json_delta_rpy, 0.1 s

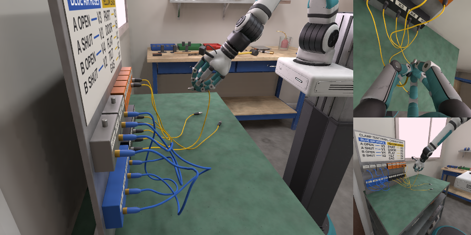R 568 200 254, 61 -10 -79, -32 -94 -13, 4, tips 0 -8 143, 9 -3 144, 4 7 143, -4 14 145, -11 -9 145. Base. Camera 638 1001 520, 1 -90 -45, -100 -1 1

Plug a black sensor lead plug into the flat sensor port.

{"arm": {"position": {"x": 7.0, "y": 15.0, "z": 7.8}, "rotation": {"roll": 0.7, "pitch": -1.1, "yaw": 2.4}}}
